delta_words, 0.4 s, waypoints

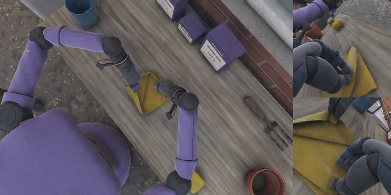R 65 1013 159, 0 100 -1, -63 1 78, 26, tips 17 19 106, 26 61 106, 7 61 106. L -66 979 183, 11 98 -14, -60 18 78, 0, tips 17 -33 105, 26 -46 106, 7 -46 106. Camera 1041, -1 99 13, 100 1 0

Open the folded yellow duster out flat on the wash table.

R right 2 down 7 near 5 tipnear 1 cw 3 open 14t500492500i500508500m500508500 L right 0t500495499i500505498m500502499
